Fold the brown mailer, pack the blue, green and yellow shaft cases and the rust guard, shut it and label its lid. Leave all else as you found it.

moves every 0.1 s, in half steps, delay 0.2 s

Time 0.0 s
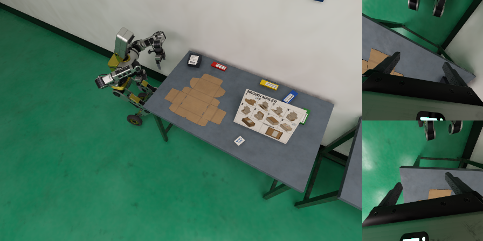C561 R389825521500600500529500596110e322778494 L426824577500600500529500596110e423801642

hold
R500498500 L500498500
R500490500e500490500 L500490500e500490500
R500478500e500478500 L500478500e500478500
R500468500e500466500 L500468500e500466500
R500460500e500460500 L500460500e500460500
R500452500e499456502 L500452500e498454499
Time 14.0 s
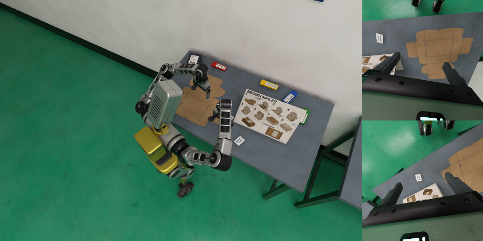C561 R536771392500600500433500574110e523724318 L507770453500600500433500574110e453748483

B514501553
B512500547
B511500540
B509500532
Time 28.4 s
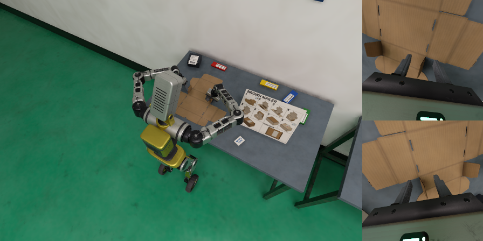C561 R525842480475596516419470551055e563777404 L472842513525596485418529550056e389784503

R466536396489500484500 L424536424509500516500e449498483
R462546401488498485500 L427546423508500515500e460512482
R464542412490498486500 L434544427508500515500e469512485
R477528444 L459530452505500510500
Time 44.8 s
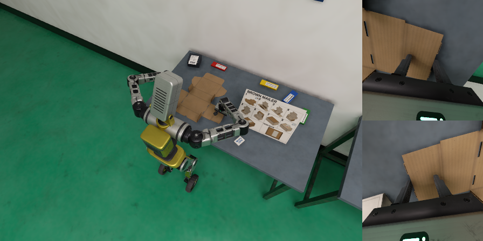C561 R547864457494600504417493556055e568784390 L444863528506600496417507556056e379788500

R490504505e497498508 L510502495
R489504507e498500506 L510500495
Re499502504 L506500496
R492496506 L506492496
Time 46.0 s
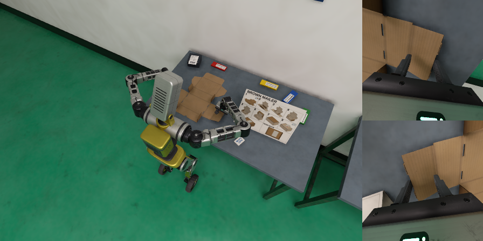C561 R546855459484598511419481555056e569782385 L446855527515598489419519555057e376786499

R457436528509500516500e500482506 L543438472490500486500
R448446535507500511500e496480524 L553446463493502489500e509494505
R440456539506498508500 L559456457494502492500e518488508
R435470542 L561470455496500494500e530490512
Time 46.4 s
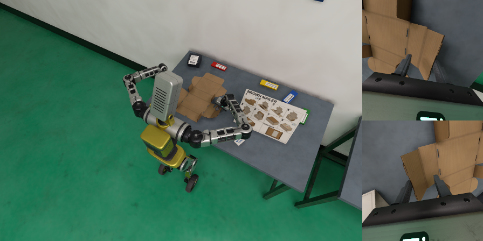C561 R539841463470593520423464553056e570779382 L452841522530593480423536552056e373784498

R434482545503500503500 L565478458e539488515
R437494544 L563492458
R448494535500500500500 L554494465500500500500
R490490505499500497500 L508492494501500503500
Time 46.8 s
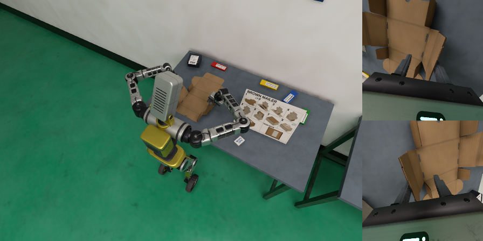C561 R526835472467592523424460551056e568776392 L465834513534591477424541551056e379781500

R536484474496500494500 L462484525504500506500
R560466459493500489500 L442466540507500511500
R558448460490500486500 L445450538510500514500
R542432470487500483500 L458432530513500519500
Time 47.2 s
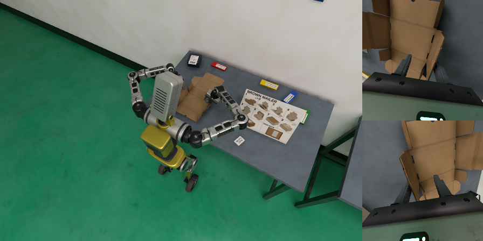C561 R524832474469593521423462552056e566775395 L468832512531593479423538552056e382780501

R522422484486500478500e490446511 L478424516514500522500
R495438503486500478500e479446537 L505438497512500521500
R472466514489500484500 L529466489511500516500
R449498494491500489500 L552498509509500511500
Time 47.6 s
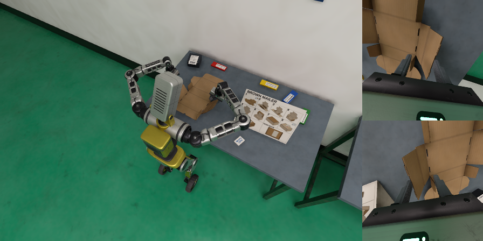C561 R533819467480597513420476555055e567767392 L459818518519597487419523554056e381773501

R436516464494500492500 L566516537508500507500
R431526447496500494500 L572526550507500504500
R429528447496500494480 L573530552507500504480
R432536450496500494500e490494516 L569538553509500503500
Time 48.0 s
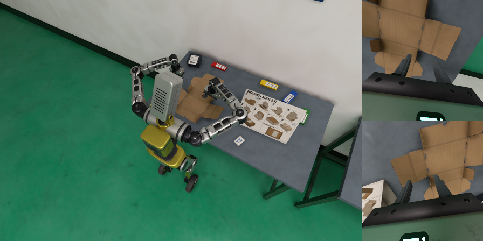C561 R523816465490599507418488556055e563762398 L469816520510599494418512556056e394769503

R438546454496500494500 L564548549509500503500
R449562464496500494500 L552562539509500503500
R458576473496500494500 L541576529508500503500
R468586481495500496500 L528586522508500503500
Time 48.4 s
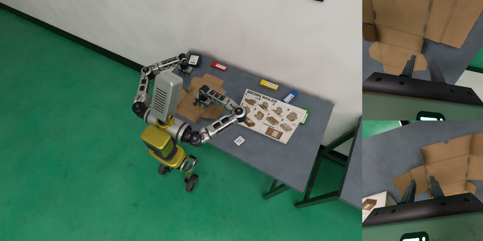C561 R509824454495600504418494556035e562761401 L483823531507600499417506556036e413772503

R477582486495500496500 L522584516508500503500
R488552492497500497500 L512552508506500502500
L503518503
hold
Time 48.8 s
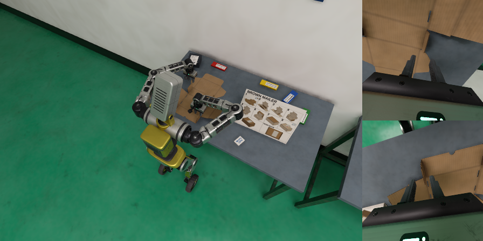C561 R501841450499600500418499557035e559768409 L491840536504600504417501556036e424780501

hold
hold
R497524497500500500497 L495526496500500500497
R492546493e496518511 L491550495
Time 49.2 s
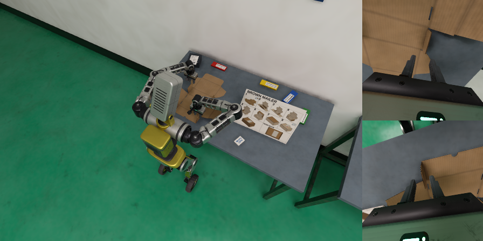C561 R501843449500600500418500557035e558769410 L491843536504600505417500556036e425781501

R491556490 L489562494500502500497
R491552490500500500497 L489554494
R494532494 L494534494500500500497
R496510501502500501497 L499512496
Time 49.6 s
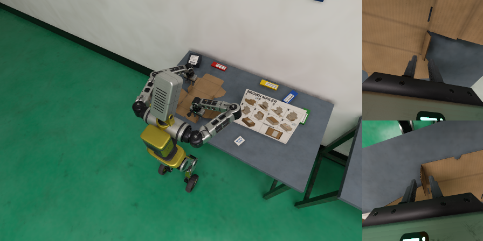C561 R500851448500600500417500556032e557773412 L489851535504600505418500557030e423785501

R494500504 L503500499500500500497
R495500503500500500497 L503500499
R497500503 L501500498500500500497
R499500502500500500497
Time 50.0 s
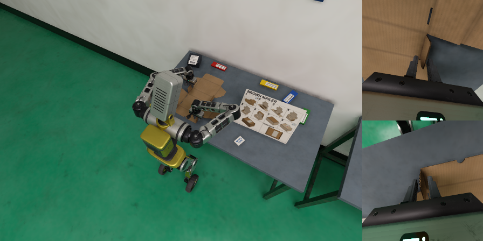C561 R498855448500600500418500557026e557775413 L489856534504600506418500557024e423787501

R503494503503500499500 L497494497500500500497
R508490509503500497497 L494488492497500501500
R513484517506500496500 L489480484494500504497
R518480527508500494497 L483478475492500506500
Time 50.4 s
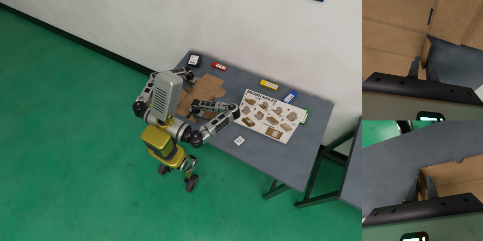C561 R498855448500600501418500557020e556775414 L489855534504600505418500557018e422787501

R525480534511500493500 L479480468489500507497
R525484538511500493497 L475484462489500507500
R528490541505500497500 L472490459491500508497
R530496544497500501497 L471498461494500504500
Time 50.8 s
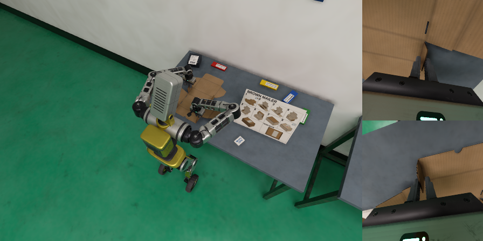C561 R502851454504600506418500557014e557772413 L485851529500600500418500557012e419784502

R528502541489500507500 L474506464508500496497
R524506535486500510497 L477512467522500486500
R523512531486500510500 L477520469525500481500
R521516530486500510500 L479528470525500483500e441498501
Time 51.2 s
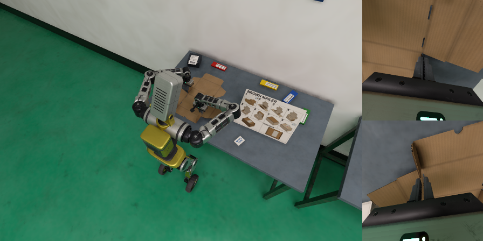C561 R508850463503600505418500557007e557773413 L480850521499600499418499557002e411783503

R520518530489500507500e489512515 L480536472520500486500
R516520527 L481540475514502490500
R509512518497500501500 L487534483
L492528491499500502500
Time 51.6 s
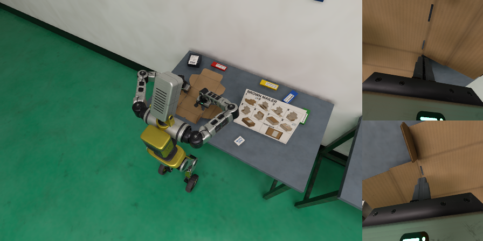C561 R513853469496600495418500557000e555776416 L476852515513597519417500556002e399782504

hold
R502500501 L496518499
hold
hold
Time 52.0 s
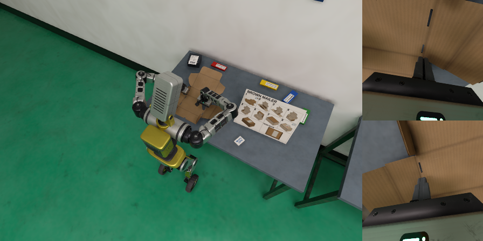C561 R514855471495600494418500557000e554777417 L475854513516596523418500557002e396783504

R499500502500500500530
R498494499
R495484496
R492452491501504498500
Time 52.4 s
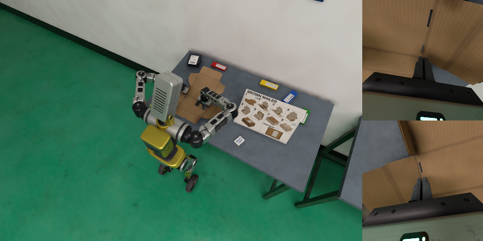C561 R514855471496600494418500557019e554777417 L475854513516596523418500557002e396783504

R492428487501514498500
R493436489501536498500
R496460494499556497491
R497474497499566497500
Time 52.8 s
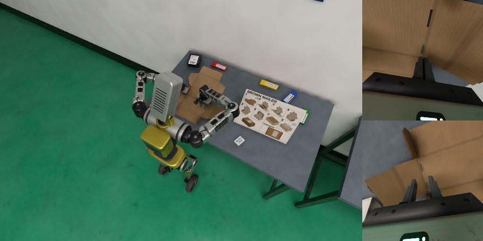C561 R512843469496600495422500563030e555772415 L475854513516596523418500557002e396783504

R497476497501568498500
R494478492501568498500
R492482487499568497500e501474492
R489490484499568497500
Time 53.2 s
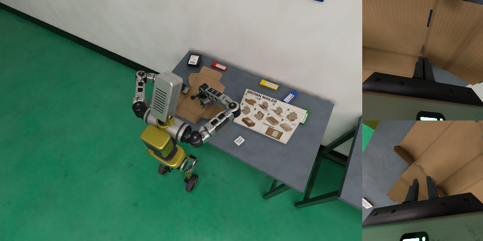C561 R511837467496600498461501592021e556767413 L475854513516596523418500557002e396783504

R487494483501568496500
R487498481501568496500
R488502479501568498500
R488504479499568497500
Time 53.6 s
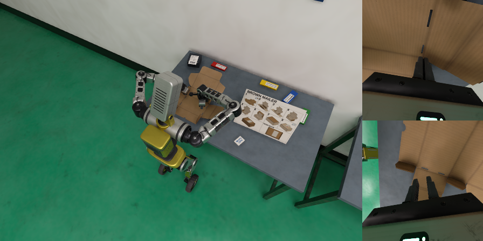C561 R509835464498600500510501599021e556763412 L475854513516596523418500557002e396783504

R488502479499564497500
R492502487501540498500
hold
R502500501500502500500
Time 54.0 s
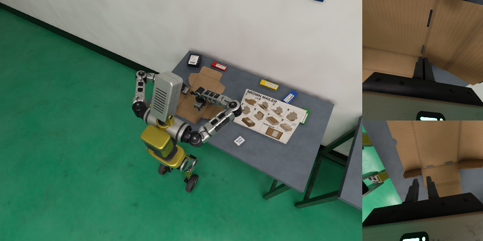C561 R506835459500600500554500584021e556761411 L475854513516596523418500557002e396783504

R501500503e498492499
hold
hold
hold
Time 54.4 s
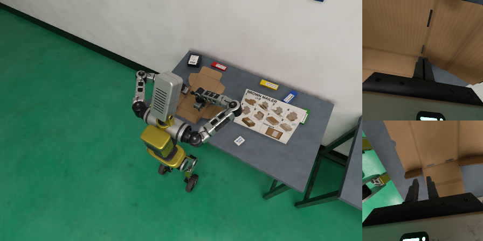C561 R506835459500600501557500582021e556760410 L475854513516596523418500557002e396783504

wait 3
R499502502
hold
hold
R501500503
R499502502498498499515
R497504497498480499500 L500510500499500502500
R495508490500462500500 L500504500497500501500
R494508487500454500500 L504498506487500508500
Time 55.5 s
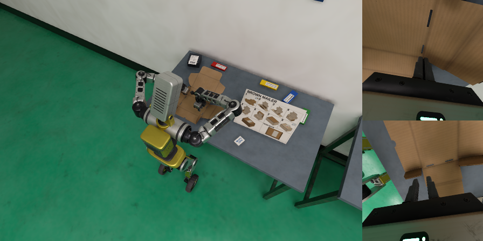C561 R506835459500600500556500583029e556760411 L475854513516596523418500557002e396783504

R492508487500454500500 L507496511473500516500
R492508487500454500500 L510494514468500521500
R494510485500452500500 L509496516467500523500
R494510485500452500500 L509496516467500523500
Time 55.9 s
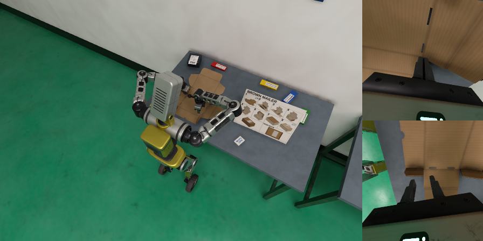C561 R504837456500600500528500596036e556761411 L475853514510599514417501556002e400782504

R494508487500454500500 L510498514470500520526
R492508487500454500500e500500500 L507498511482500511500
R492508487500454500500 L502500507492500504500
R492508487500454500500
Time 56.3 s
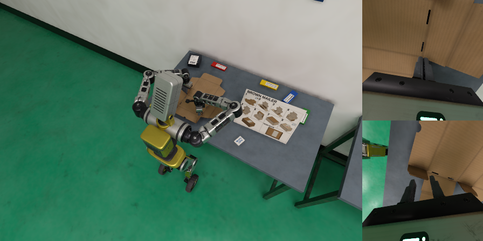C561 R503839453500600500493500600036e557763410 L477852517494599490417501556004e413783503

R494508487498452499500 L503502505503500499500
R494508487498452499500 L512504521508500494500
R492508487500454500500 L521506537515498492500
R492508487500454500500 L525510544518498491500
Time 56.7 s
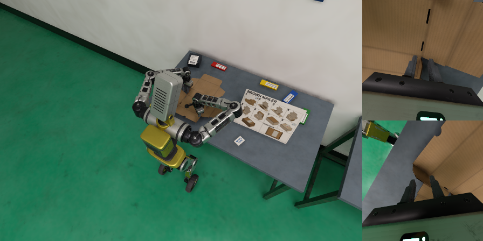C561 R502840451500600500459500591036e557764410 L478852518493599487417501556028e415784503

R494508487500454500500 L527510545518498489500
R494508487500454500500e500498500 L527510545518498489500
R494508487500456500500 L524506542516498491500
R496504492500472500500 L514504526511498493500
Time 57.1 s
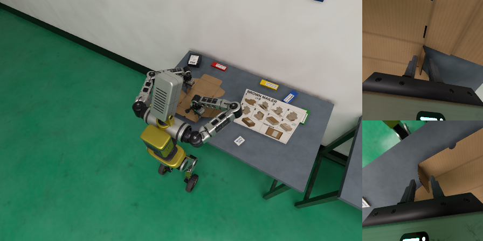C561 R500842448501600500430500571036e557765410 L483854527499600498417500555028e417784503

hold
hold
L500500500
R500500500
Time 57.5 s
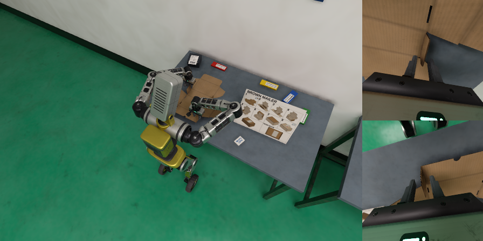C561 R499843446500600500416500554036e557765410 L486855532504600506416500554028e419785502

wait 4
R501500498
hold
hold
hold
R501514503495500503497 L500502500500500500497
R503530503489498507500 L501504498
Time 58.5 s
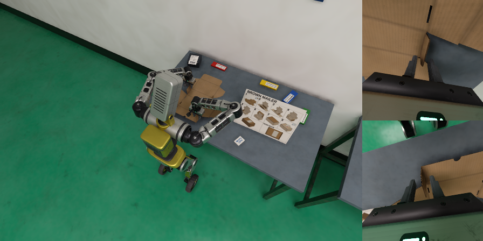C561 R499843446500600500416500555036e557765410 L486855532504600506416500554028e419785502

R503538503489498509497 L501506496500500500497
R503534503489498507500 L499506496
R502520501492500504497
R500506500497500501500
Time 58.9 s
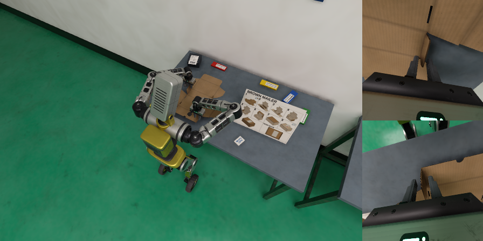C561 R500848446496600494416500554030e558769411 L486855532504600506416500554022e419785502

R500500500500500500497
L500500500499500502497
R500500500500500500497
L503500499500500500497
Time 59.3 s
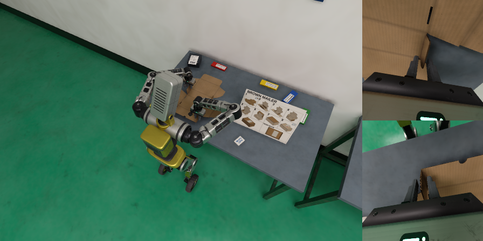C561 R500851446495599491416500554024e558771412 L486856532504600506416500554022e418785502

R500500500500500500497
L500500500500500500497
R500500500500500500497
L500500500500500500497
